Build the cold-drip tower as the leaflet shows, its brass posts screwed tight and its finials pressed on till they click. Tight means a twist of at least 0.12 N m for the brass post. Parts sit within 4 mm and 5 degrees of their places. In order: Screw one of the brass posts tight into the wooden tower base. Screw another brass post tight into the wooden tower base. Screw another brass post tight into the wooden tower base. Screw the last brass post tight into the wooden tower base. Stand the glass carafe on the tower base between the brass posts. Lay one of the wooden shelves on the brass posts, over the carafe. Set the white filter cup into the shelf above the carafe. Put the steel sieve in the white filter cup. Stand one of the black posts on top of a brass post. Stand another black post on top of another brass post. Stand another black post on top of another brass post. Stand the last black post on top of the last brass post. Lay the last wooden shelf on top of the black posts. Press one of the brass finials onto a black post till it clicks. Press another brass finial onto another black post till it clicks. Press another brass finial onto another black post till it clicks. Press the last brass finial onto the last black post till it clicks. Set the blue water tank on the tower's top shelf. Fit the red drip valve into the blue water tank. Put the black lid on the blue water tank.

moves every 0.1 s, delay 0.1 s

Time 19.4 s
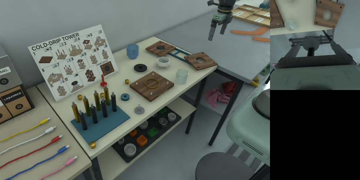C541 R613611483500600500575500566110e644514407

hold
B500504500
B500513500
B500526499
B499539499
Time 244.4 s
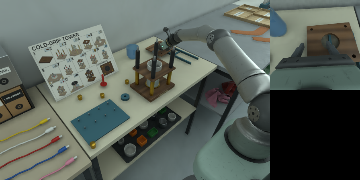C541 R542668548449571549570500572079e595595437

R499504502500500500500
R499502501
hold
hold
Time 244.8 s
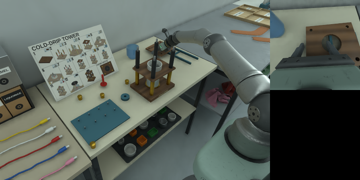C541 R541670549449570550570500572079e593599437

R500500500500500500468
hold
hold
hold
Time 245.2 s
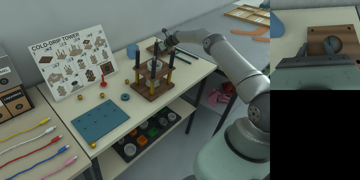C541 R541670549449570550570499572057e593599437

hold
hold
R501490500
R500478499
R498465493
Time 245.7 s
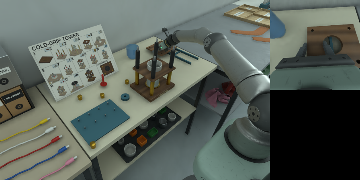C541 R541667549449571550570500572057e593597437

R496459485
R494454477
R492455471
R492457466500501500500
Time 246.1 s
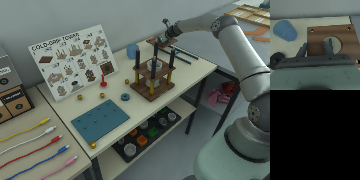C541 R539649541449570550570499571057e595577433

R492459463
R493459463
R493460465
R492460465500501499500
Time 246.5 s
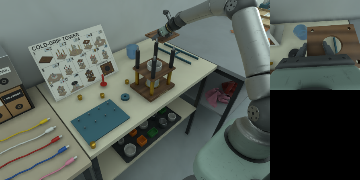C541 R536631525450570551571500571057e598553422

R491460464
R490460461
R491462460
R489465459500501500500
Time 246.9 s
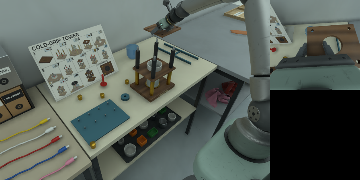C541 R533614508451570551572499570057e597536406

R488469458
R488474456
R488479453500501500500
R486485450
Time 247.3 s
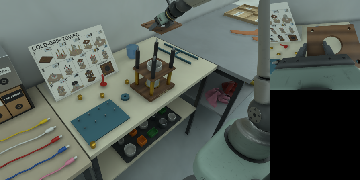C541 R528601489452570552573499569057e595523388

R485491446
R487495446499501500500
R487498446
R488501446
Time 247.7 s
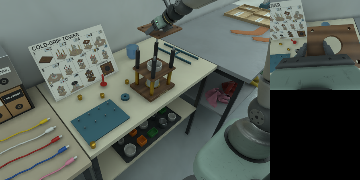C541 R522597465452570553574500567057e595515369

R489504448500501500500
R491511458
R492518470
R496518484
